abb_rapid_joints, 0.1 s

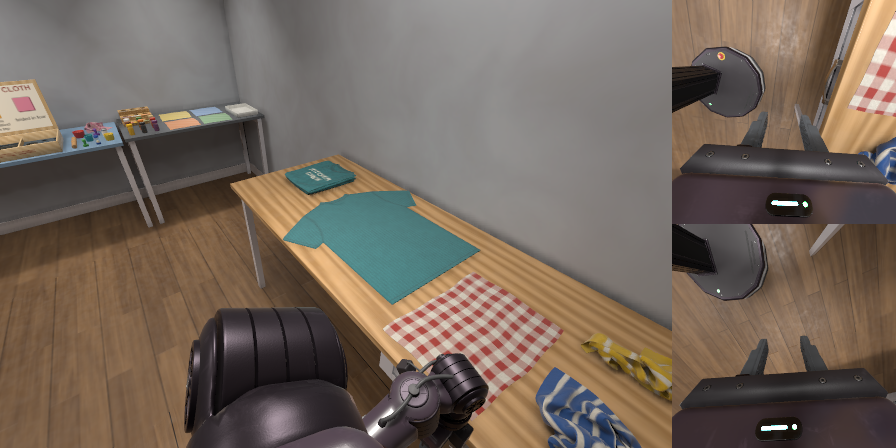R joints -15 -8 15 116 -18 -100 -89, 359 -271 942, 0 1 -100, 100 0 0, 46. L joints -19 -8 14 121 -14 -101 -70, 339 269 952, 0 0 -100, 93 36 0, 46. Torso joints 901. Base. Head 72 34. Camera 81 84 1630, 26 78 -56, 95 -32 0
T_ROB_R: MoveAbsJ [-14.8,-8.0,15.4,116.4,-18.1,-100.5,-89.0], vmax, fine, tool0;
T_ROB_R: g_MoveTo 46.0;
T_ROB_L: MoveAbsJ [-19.3,-7.6,13.7,121.3,-14.2,-100.9,-70.5], vmax, fine, tool0;
T_ROB_L: g_MoveTo 46.0;
Set_torso [900.7];
Set_base [0.0,0.0,0.0];
Set_head [71.5,34.3];

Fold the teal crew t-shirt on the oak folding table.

T_ROB_R: MoveAbsJ [-14.9,-7.9,15.2,116.4,-18.0,-100.5,-88.8], vmax, fine, tool0;
T_ROB_L: MoveAbsJ [-19.3,-7.7,13.8,121.3,-14.2,-100.9,-70.6], vmax, fine, tool0;
Set_base [0.0,2.8,0.1];
Set_head [71.4,34.5];
